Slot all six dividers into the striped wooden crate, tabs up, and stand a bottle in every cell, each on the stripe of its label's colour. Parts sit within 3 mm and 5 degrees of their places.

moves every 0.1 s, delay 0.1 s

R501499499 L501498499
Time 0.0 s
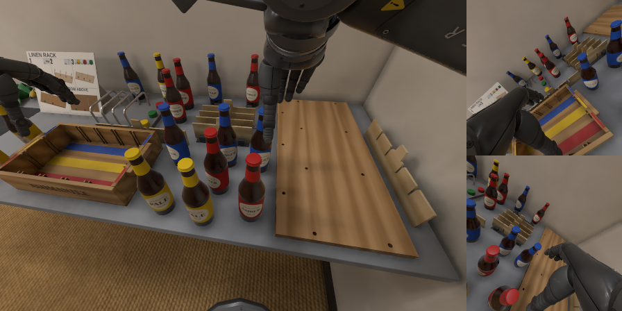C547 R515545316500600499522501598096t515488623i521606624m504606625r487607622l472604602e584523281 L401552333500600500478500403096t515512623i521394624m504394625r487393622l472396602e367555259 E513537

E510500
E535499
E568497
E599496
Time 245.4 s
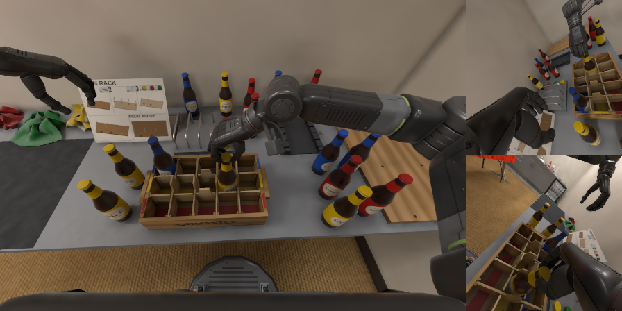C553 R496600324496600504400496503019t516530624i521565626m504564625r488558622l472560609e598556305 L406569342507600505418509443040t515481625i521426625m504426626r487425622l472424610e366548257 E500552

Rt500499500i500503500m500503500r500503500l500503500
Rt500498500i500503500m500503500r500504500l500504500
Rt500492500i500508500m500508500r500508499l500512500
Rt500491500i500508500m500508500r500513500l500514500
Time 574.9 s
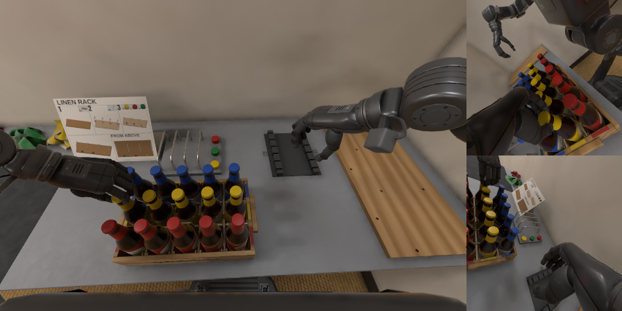C552 R545583318498600503429497571043t515518625i521576625m503576625r487576621l473579609e632549265 L431603297505600506400505495019t516470624i521435625m504436625r487440622l472438609e363545232 E500552

L501499501
hold
L501501500
L501502500
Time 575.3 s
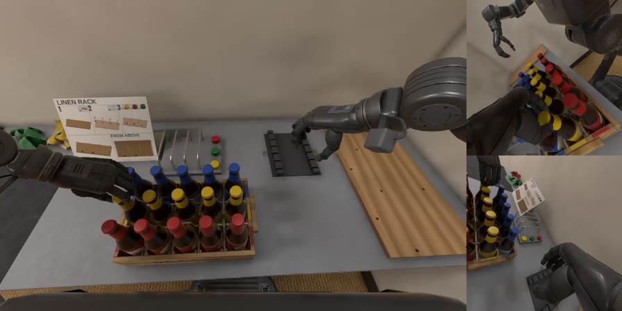C552 R545583318498600503429497571043t515518625i521576625m503576625r487576621l473579609e632549265 L431603297505600506400505495019t516470624i521435625m504436625r487440622l472438609e363545232 E500552

hold
L501500500
L501501501
hold
hold
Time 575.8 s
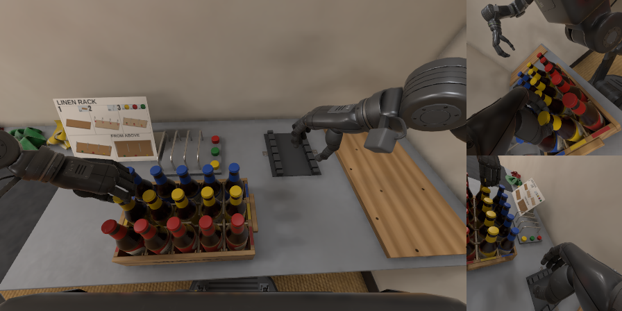C552 R545583318498600503429497571043t515518625i521576625m503576625r487576621l473579609e632549265 L431604297505600507400505495019t516470624i521436625m504436625r487440622l472438609e363546233 E500552

hold
L501502501t500493499i499504499m500503499
Lt500499500i500501500m500501500
Lt500501500i500499500m500499500r500499500l500499500
Lt500501500i500498500m500498500r500498500l500498500
Lt500501500i500497500m500497500r500497500l500497500
Lt500502500i500497500m500497500r500496500l500496500
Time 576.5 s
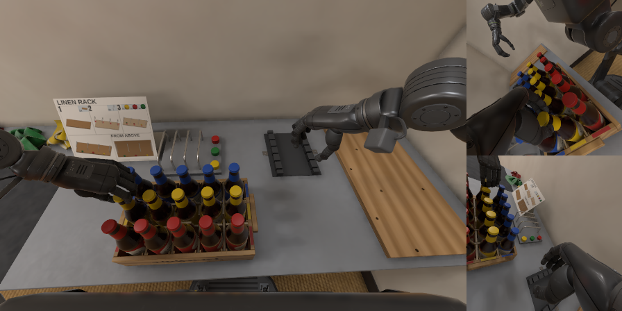C552 R545583318498600503429497571043t515518625i521576625m503576625r487576621l473579609e632549265 L431604297505600507400505495023t516472624i521434625m504434625r487439622l472437609e363546233 E500552

Lt500509499i500491500m500492500r500491500l500490500
Lt500510499i500493500r501491500l500489500
Lt500507500m500494500r500491500l500490500
Lr500493500
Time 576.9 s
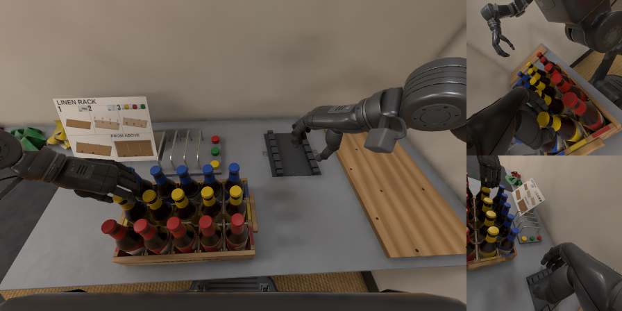C552 R545583318498600503429497571043t515518625i521576625m503576625r487576621l473579609e632549265 L431605297505600507400505495039t516481624i521426625m504427625r488430622l472426609e362546233 E500552

hold
Lt500499500
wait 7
L500494500
L500488500
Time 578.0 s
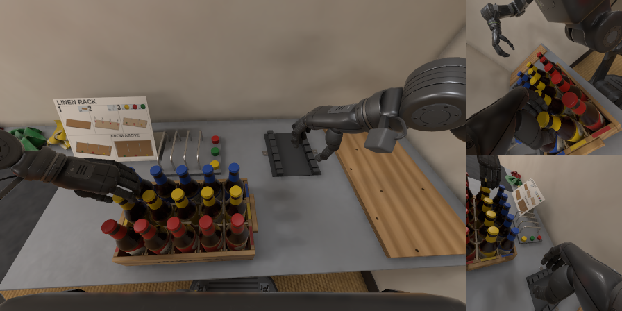C552 R545583318498600503429497571043t515518625i521576625m503576625r487576621l473579609e632549265 L431605297505600507400505495041t515481624i521426625m504425625r487424622l472423609e362546233 E500552

L500482500
L500478500
L500475501
L499475501
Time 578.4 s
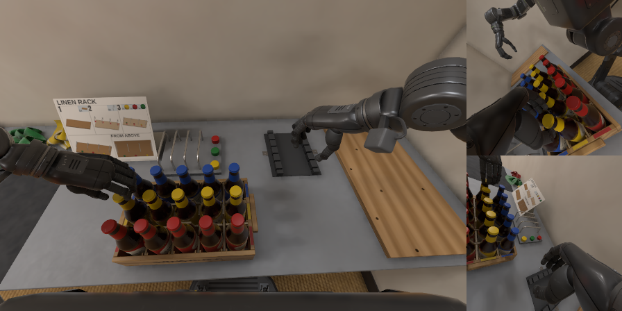C552 R545583318498600503429497571043t515518625i521576625m503576625r487576621l473579609e632549265 L431599297505600507400505495041t515481624i521426625m504425625r487424622l472423609e363545232 E500552

L496476501
L490477502t500501500i500498500m500499500r500499499l500498500
L476479504499496500500
L462483506498493501500t500503500i500497500m500498500r500498500l500497500e502494485
